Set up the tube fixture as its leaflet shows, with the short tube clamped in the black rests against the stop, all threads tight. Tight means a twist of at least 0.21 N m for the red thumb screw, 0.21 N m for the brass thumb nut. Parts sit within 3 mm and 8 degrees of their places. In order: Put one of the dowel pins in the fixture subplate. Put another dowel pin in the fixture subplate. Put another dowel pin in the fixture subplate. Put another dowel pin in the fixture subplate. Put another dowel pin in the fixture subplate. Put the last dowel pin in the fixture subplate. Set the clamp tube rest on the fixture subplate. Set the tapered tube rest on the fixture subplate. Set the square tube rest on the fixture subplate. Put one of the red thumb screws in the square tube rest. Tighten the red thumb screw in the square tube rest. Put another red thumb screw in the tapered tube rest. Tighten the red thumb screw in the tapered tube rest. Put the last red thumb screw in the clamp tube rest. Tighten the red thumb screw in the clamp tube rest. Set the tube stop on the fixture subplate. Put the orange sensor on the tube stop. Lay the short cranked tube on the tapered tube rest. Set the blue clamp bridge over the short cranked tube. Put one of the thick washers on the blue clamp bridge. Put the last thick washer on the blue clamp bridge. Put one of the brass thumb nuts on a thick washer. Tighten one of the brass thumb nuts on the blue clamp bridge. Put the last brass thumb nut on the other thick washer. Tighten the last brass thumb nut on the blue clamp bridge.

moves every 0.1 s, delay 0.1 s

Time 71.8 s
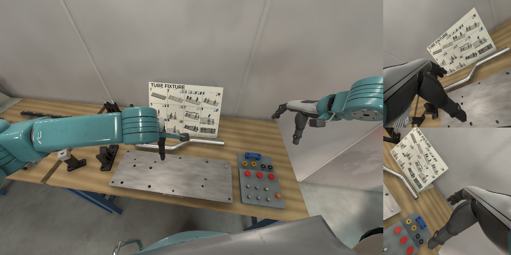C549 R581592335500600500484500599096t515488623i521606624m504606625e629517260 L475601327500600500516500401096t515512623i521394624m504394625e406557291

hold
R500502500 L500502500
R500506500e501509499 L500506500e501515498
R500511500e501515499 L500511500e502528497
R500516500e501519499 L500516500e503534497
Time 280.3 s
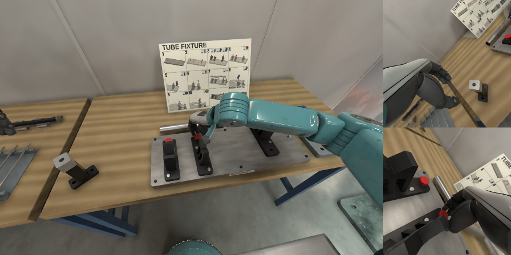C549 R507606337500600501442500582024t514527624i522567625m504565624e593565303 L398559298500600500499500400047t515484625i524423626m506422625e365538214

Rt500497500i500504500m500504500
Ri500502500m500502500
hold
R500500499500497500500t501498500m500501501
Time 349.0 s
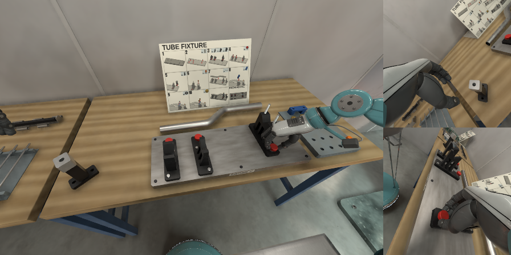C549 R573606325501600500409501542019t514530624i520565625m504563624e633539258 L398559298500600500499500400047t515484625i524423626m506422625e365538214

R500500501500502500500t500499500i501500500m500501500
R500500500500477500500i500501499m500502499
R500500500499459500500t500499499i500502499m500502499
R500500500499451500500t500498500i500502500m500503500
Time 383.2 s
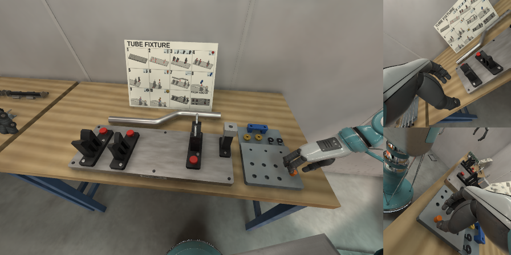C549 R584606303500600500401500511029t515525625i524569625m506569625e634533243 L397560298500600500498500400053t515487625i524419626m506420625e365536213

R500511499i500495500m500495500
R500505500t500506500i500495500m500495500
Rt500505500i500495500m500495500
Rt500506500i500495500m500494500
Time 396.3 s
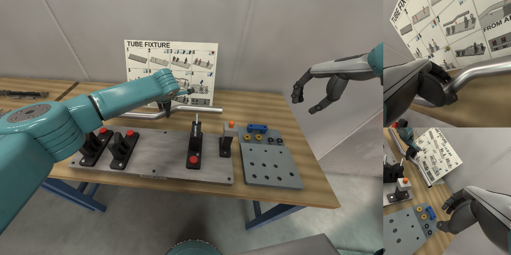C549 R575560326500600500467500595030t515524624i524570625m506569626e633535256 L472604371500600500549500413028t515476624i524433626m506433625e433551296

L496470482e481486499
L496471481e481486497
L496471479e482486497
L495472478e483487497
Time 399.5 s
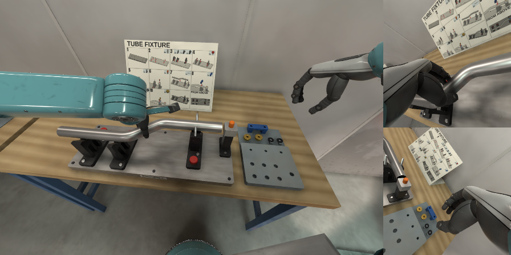C549 R575559326500600500467500595030t515524624i524570625m506569626e633535256 L462588328498600500547501412028t516476624i524433626m506433625e404530288

L500506500
hold
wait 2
L502500500
L504500499
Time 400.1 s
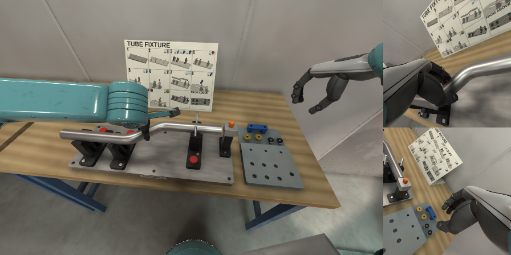C549 R575559326500600500467500595030t515524624i524570625m506569626e633535256 L462589328498600501547501412028t516476624i524433626m506433625e404531289

L506500499
L506500499
hold
hold
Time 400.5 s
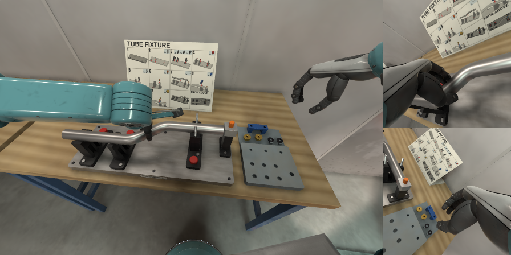C549 R575559326500600500467500595030t515524624i524570625m506569626e633535256 L464589328498600501547502412028t516476624i524433626m506433625e406531290

hold
L502499500
L503499500e503497501
Le503498501
hold
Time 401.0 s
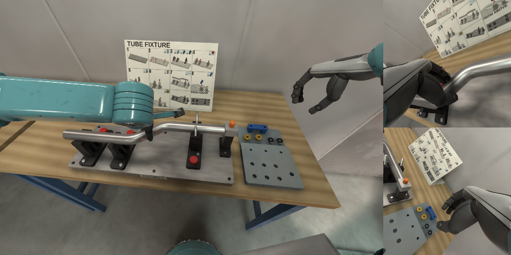C549 R575559326500600500467500595030t515524624i524570625m506569626e633535256 L465590328498600501547501412028t516476624i524433626m506433625e407531290

hold
hold
L500500500
L499500500
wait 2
L499499500
L498499500
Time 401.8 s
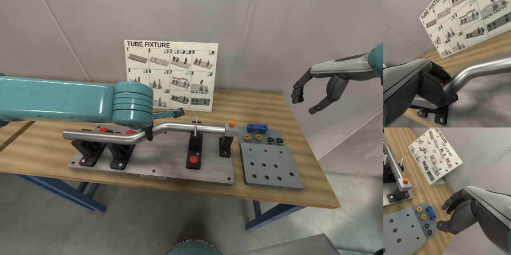C549 R575559326500600500467500595030t515524624i524570625m506569626e633535256 L465589328498600501547501412028t516476624i524433626m506433625e406531290

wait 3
L499501500t500488497i499507498m500505498
Lt501500500i500501500m500501500
Lt500501500i500499500m500499500
R500501501t500498500i500502500m500502500 L500498500t500501500i500498500m500498500
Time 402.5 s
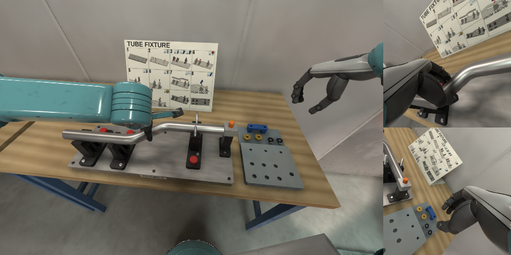C549 R575559326500600501467500595030t515524624i524570625m506569626e633535256 L464589328498600501547502412031t516478625i525432626m507433625e406531290

R500506508500503500500t500495500i500505500m500505500 L500486500t499501500i500497500m500497500
R500514516500506500500 L498472499t500502500i500497500m500497500e497483496
R501525522500509500500 L484466494500504500500t499507500i500491500m500492500e480479485
R501535525500511500500 L469468489500508500500t499507500i499491500m500491500e463483473
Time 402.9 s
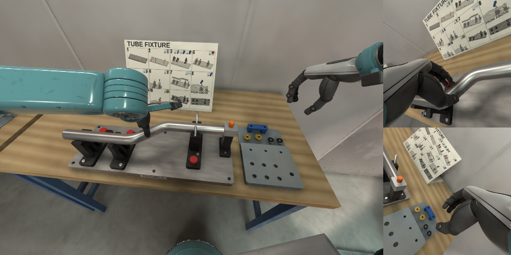C549 R575564331500600500473500596038t515520624i524574625m506574626e632535258 L463582328498600501546502411036t516480625i525429626m507429625e405528289

R499540525500511500500 L458473485500510500500e453490463
R500541525500511500500 L452478484500510500500e451496455
R501542525501512500500 L450481485499510499500e453499449
R500542524501512500500 L449482485499510499500
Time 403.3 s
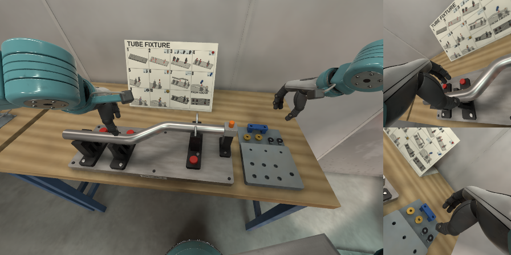C549 R576583343500600500492500600039t515520624i524574625m506574626e630539267 L442569321499600501531501405050t515486625i524421626m507421625e382522268

R500542523501511500500 L449483484500510500500
R500541521500511499500e490509521 L449485483500510500500
R500537516500510500500e491508517 L450486480499510500500
R500528511501508500500 L451487477499511500500
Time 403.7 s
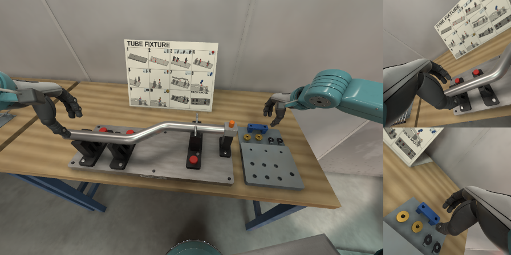C549 R576598351500600499506501600039t515520624i524574625m506574626e627543274 L422563314500600501518501402051t515486625i524420626m507421625e370526249

R501517505 L453488473499511500500
L456490471499510500500
L464496472500508500500
L473502477500506500500
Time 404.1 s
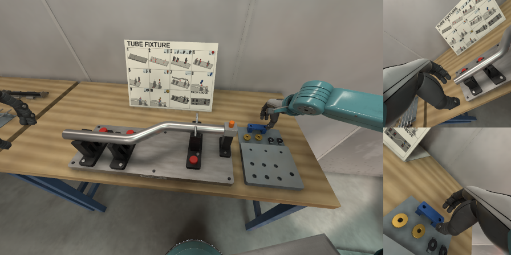C549 R576604353500600500511500599039t515520624i524574625m506574626e625546277 L401559302501600501502501400051t515486625i524420626m507421625e365535218

L485503487
L495501496499501501500
hold
hold
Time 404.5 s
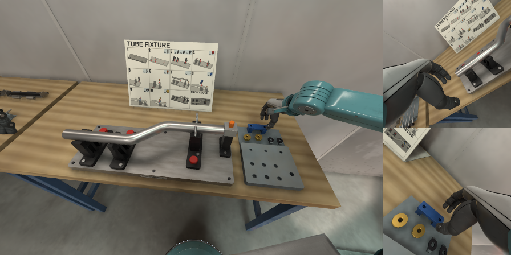C549 R576604353500600500511500599039t515520624i524574625m506574626e625546277 L397560298500600500498500400051t515486625i524420626m507421625e365537213

hold
hold
hold
R499499500
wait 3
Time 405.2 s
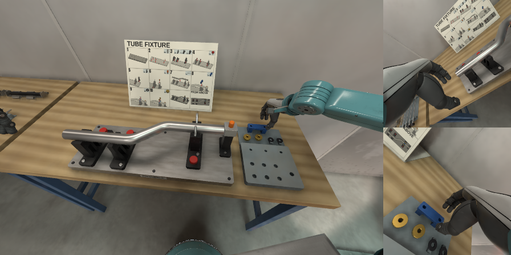C549 R576604353500600500511500599039t515520624i524574625m506574626e625546277 L397560298500600500499500400051t515486625i524420626m507421625e365536213

R501507501500501500500
R501514501t500505500i500497500m500497500
R500517500t500507500i500495500m500494500
R500516500i500495500
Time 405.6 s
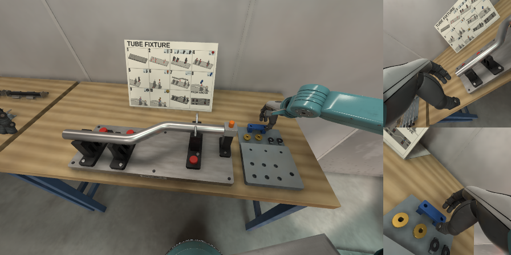C549 R576608353500600500512500599036t515522625i524573625m506572626e625546278 L397560298500600500499500400051t515486625i524420626m507421625e365536213

R500510500t500505500i500495500m500494500
Rt500504500i500495500m500494500
Rt500504500i500495500m500494500
Rt500499500i500495500m500499500
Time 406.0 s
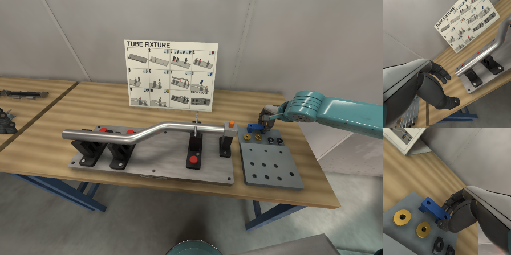C549 R576611353500600500512500599024t515527625i524567626m506566626e624548278 L397560298500600500499500400051t515486625i524420626m507421625e365536213

Rt500502500i500499500m500498499
Rt501510498i499497499m500495498
Rt502518495i499494498m500492497
Rt502522493i499491497m500490496
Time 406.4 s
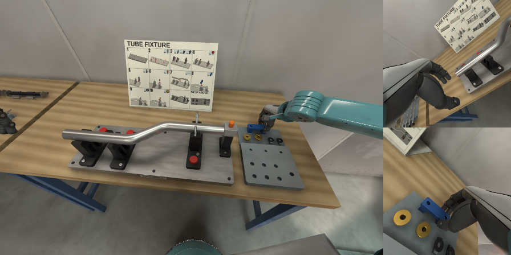C549 R576611353500600500512500599022t515528625i524565626m506565626e624548278 L397560298500600500499500400051t515486625i524420626m507421625e365536213

R500498500t502520493
R500486500500497500500t502520494i498490497m499488496
R499473500500492500500
R498464500500487500500
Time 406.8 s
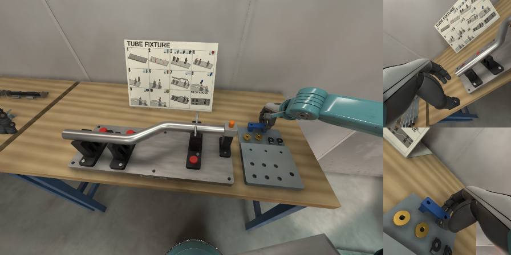C549 R576607353500600500509500600020t515529624i524565625m506564626e625547278 L397560298500600500499500400051t515486625i524420626m507421625e365536213

R495460499500483500500
R491459498500482500500
R487460497500481500500
R483462496500481500500
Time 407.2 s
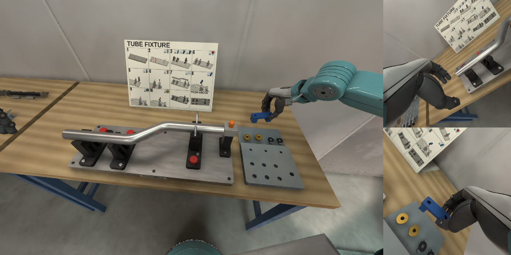C549 R573591353500600500484500599020t516529625i523565625m506564626e627543275 L397560298500600500499500400051t515486625i524420626m507421625e365536213

R479465496500481500500t500521493
R475468495500481500500
R471471494499482500500
R468474493499482500500e490492517
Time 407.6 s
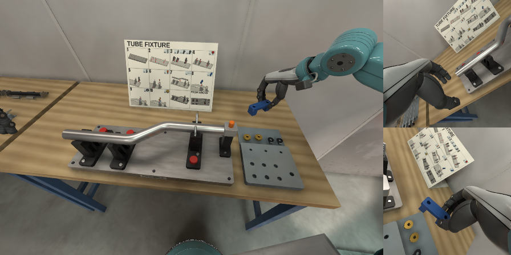C549 R563576351501600501457500590020t515529624i523565625m506564626e625540278 L397560298500600500499500400051t515486625i524420626m507421625e365536213

R466478492500481500500
R464482492500481500500
R462486492500481501500
R461489492500482501500
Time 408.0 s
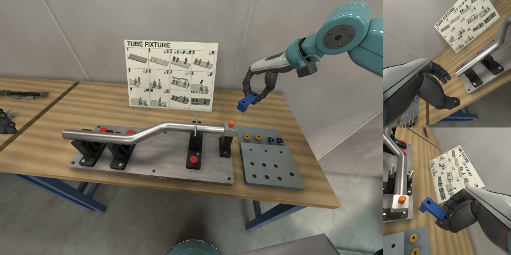C549 R548567348501600501433500575020t515529624i523565625m506564626e620537286 L397560298500600500499500400051t515486625i524420626m507421625e365536214

R461492491500482500500
R460494491500481500500
R459497491500481500500
R459500491499482500500e474498522
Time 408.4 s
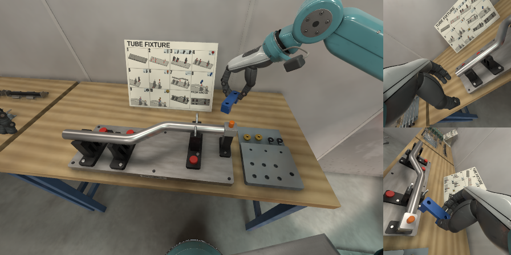C549 R528564344501600501413500550020t515529624i523565625m506564626e609537298 L397560298500600500499500400051t515486625i524420626m507421625e365536213

R460502491500482501500e474499520
R460505491500481501500e474502518
R462508491500481500500
R468513493500484500500
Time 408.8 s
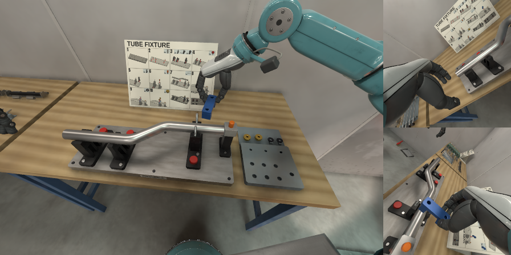C549 R513566340500600500404500527020t515529624i523565625m506564626e600537305 L397560298500600500499500400051t515486625i524420626m507421625e365537214

R476516494500487500500
R487511497500493501500
hold
hold
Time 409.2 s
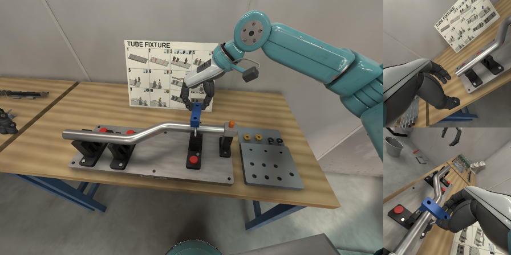C549 R505571338500600500401500512020t515529624i523565625m506564626e592540309 L397560298500600500499500400051t515486625i524420626m507421625e365536213

R500499500500500500500
R500500500
R501501500499498501500
R502503501498497503500
R501507501498498503500t500520493i500490497m500489495
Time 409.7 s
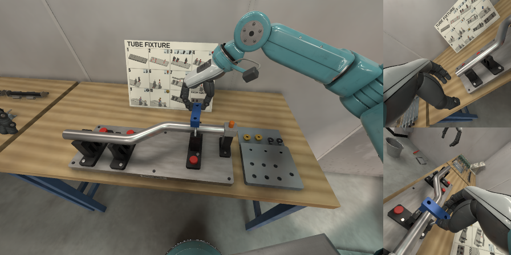C549 R505571339499600500401499511020t515529624i523565625m506564626e592541309 L397560298500600500499500400051t515486625i524420626m507421625e365536213

R500511501499499501500
R500513500
R500514500
R501513500
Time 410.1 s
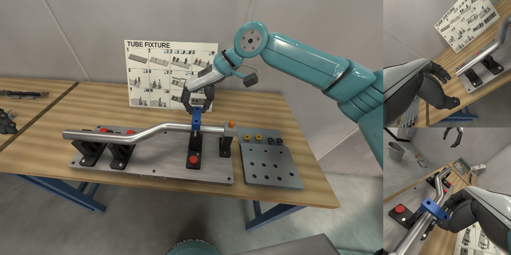C549 R505575339497600498400497509020t514529624i525564625m506564626e592544309 L397560298500600500499500400051t515486625i524420626m507421625e365536213

R501513500
R500514500
R500513500
R500508500
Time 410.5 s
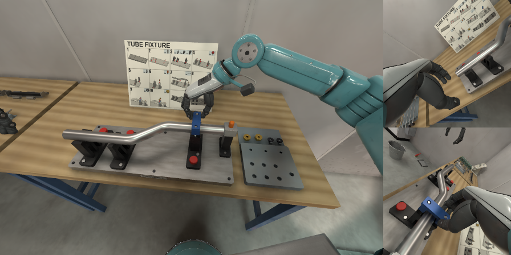C549 R505582339497600498400497509020t515529624i525564625m506564626e593548308 L397560298500600500499500400051t515486625i524420626m507421625e365536213

hold
hold
Rt500515496i499493498m500492497
Rt500505499i499498499m500497499
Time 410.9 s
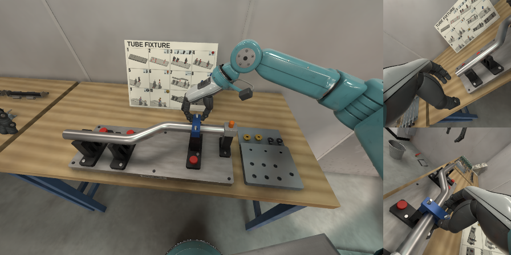C549 R505583339497600498400497509020t514529624i525564625m506564626e593548308 L397560298500600500499500400051t515486625i524420626m507421625e365536213

Rt500499500i500501500m500501500
R500499500t500499500i500501500m500501500
R500493500t500498500i500502500m500502500
R500487500t500498500i500502500m500502500
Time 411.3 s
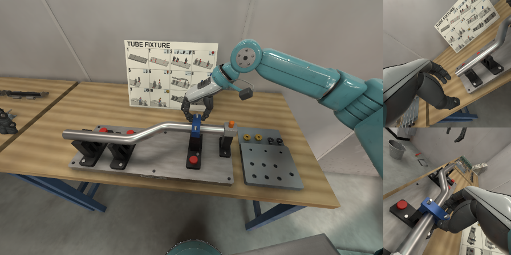C549 R505583339497600498400497509024t515527625i525566625m506566626e593548308 L397560298500600500499500400051t515486625i524420626m507421625e365536213

R500484500t500495500i500505500m500506500
R500485499t500493500i500507500m500508500
R500491500m500506499
R500497500
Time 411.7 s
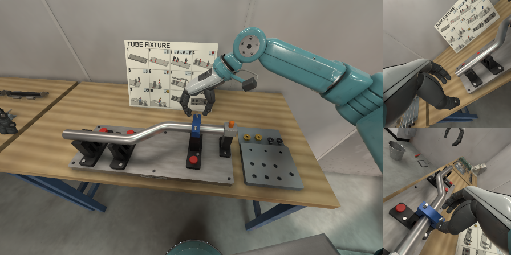C549 R505576339497600498400497509038t515520624i524573625m506574626e592545309 L397560298500600500499500400051t515486625i524420626m507421625e365536213

Ri499501500
hold
R500500500
Rt500497500i499505501m500496498
Rt500487502i497515502m499483488
Rt500477501i495522501m499471468
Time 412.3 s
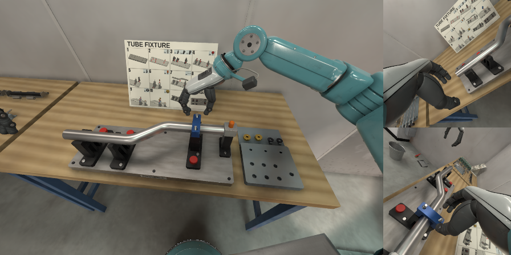C549 R505576339497600498400497509042t514517625i523577626m506572624e592545309 L397560298500600500499500400051t515486625i524420626m507421625e365536213

Rt501474498i495523498m500476459
Rt501482497i495516496m501488465
hold
Rt500496499m500500492
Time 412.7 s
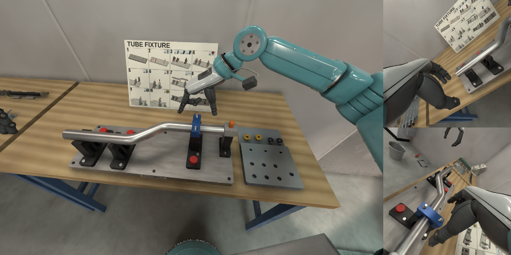C549 R505576339497600498400497509068t515489624i516602625m506544577e592545309 L397560298500600500499500400051t515486625i524420626m507421625e365536213

Rm500500497
R501498500t500502501i499498501
R505492500500502500500t500508501i499492500
R510485500500504500500t500512501i499489500e510489496
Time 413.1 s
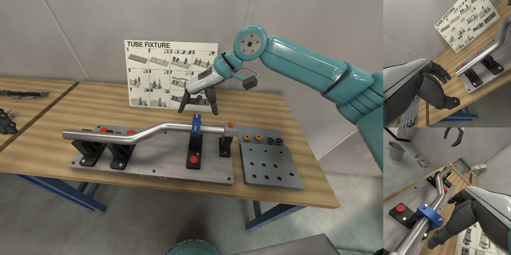C549 R505576339497600498400497509068t515489623i515600625m506544574e592545309 L397560298500600500499500400051t515486625i524420626m507421625e365536213

R522487500500506500500t500513501i500490500
R533493501500508499500i500489500
R539500501500509499500i500489500
R540506501500509500500t500502498i500490500
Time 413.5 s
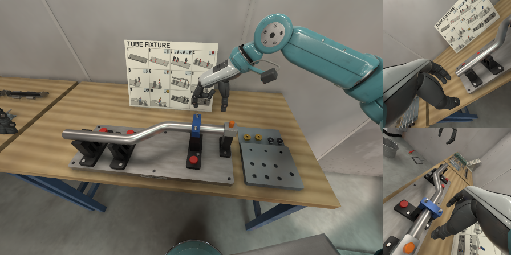C549 R516571339497600499402498519045t515504626i515585626m506544574e600541305 L397560298500600500498500400051t515486625i524420626m507421625e365536213

R540510500500508500500t500507499i500489500
R540511500500508499500t500509500i500493500
R539513501500509499500t500511500i500494500
R538515501500509499500t500511500i500496500
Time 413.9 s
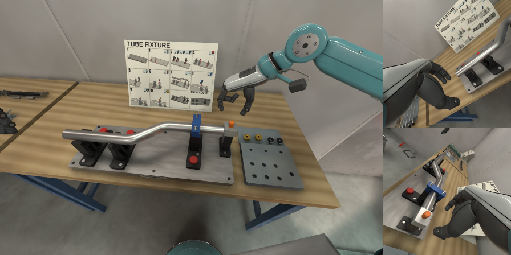C549 R535576339498600500406498534031t515513625i515573626m506543574e616543291 L397560298500600500498500400051t515486625i524420626m507421625e365536213

R538516501500509499500t500510500
R538516501500509500500t500501499i500495499
R538517500500508500500t500506499i501490498m500500498
R537518500500508499500t500503500i499500500m500500501
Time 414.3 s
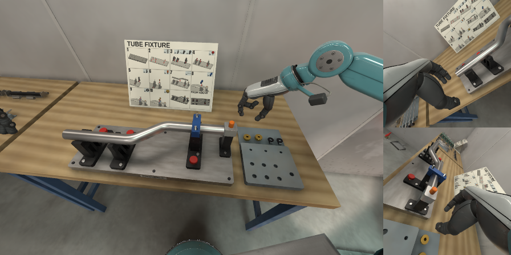C549 R550582339498600500410498544021t515520624i515569625m506543574e623544282 L397560298500600500498500400051t515486625i524420626m507421625e365536213

R536518501500509499500t500507499i500496499m500500499
R536519501500509499500t500501501i500505501m500500501
R536520501500509499500i500503500
R536521501500509499500
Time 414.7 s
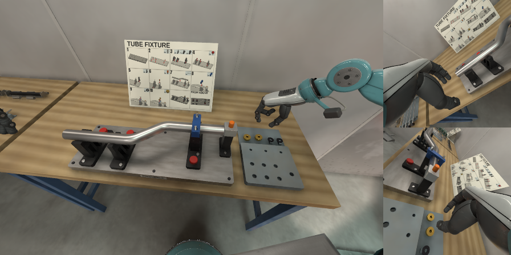C549 R566590339499600500417499555016t515525624i516568625m506543574e628542271 L397560298500600500499500400051t515486625i524420626m507421625e365536213

R535522501500509500500t500499500
R534523501500509500500
R532525500500508499500
R529526500500508499500
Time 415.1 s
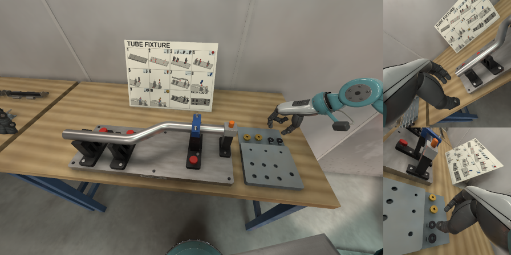C549 R581600339499600500425500566018t515523625i515570625m506543574e631541263 L397560298500600500499500400051t515486625i524420626m507421625e365536213

R521524501500507499500
R513520500500505499500
R506511500500503500500
R502504500
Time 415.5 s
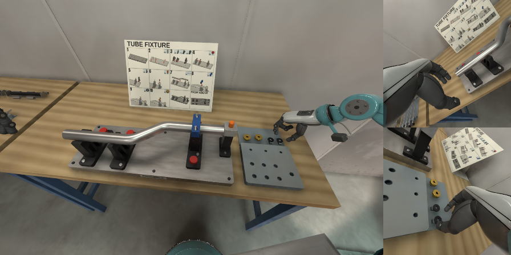C549 R589610339500600500431500572018t515523625i515570625m506543574e632540260 L397560298500600500499500400051t515486625i524420626m507421625e365536213

hold
hold
R500511500t500504500i500499501
R501521501t500506500i500497501
R501516501t500506500i500496500
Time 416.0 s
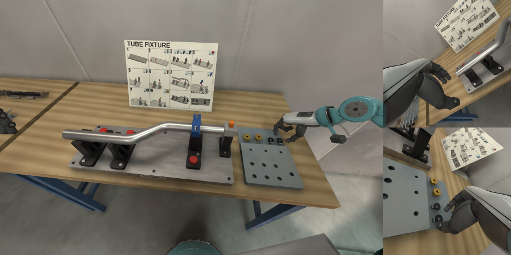C549 R589612339500600500431500573018t515524625i515570625m506543574e632541260 L397560298500600500499500400051t515486625i524420626m507421625e365536213

R500505500t500505500i500493500
Rt500505500i500493500
Rt500505500i500494500
Rt500503499i500496499
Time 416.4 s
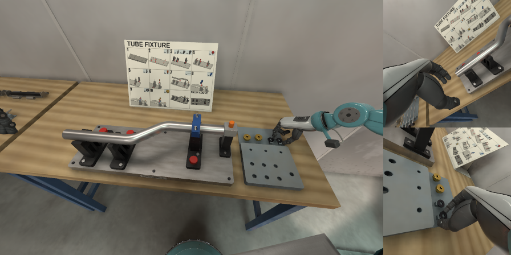C549 R589616339500600500431500573009t515530625i515565626m506543574e632542261 L397560298500600500499500400051t515486625i524420626m507421625e365536213

Rt500507497i501493497m500500497
hold
Rt500510498i501491498m500500497
R500498500m500500497
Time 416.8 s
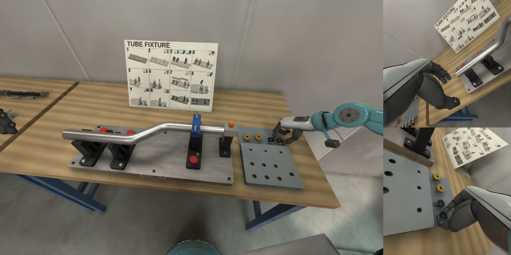C549 R589616339500600500431500573008t515530624i515563625m506544572e632542261 L397560298500600500499500400051t515486625i524420626m507421625e365536213

R497488500500499500500
R492476500500498500500t501509498m500500497
R480468500501497500500
R469465500500496500500m500500497
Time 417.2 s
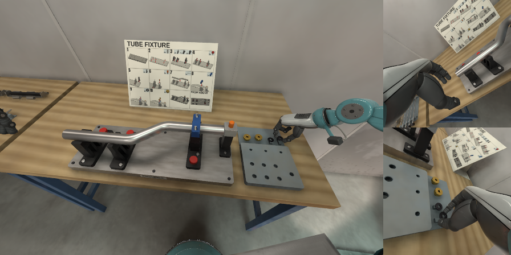C549 R588611339500600500430500572008t515531625i515563626m506544569e632541261 L397560298500600500499500400051t515486625i524420626m507421625e365536213

R461466500500495500500
R458469500500494500500
R456472500500494500500m500501498e492503523
R455473500500495500500e489502527
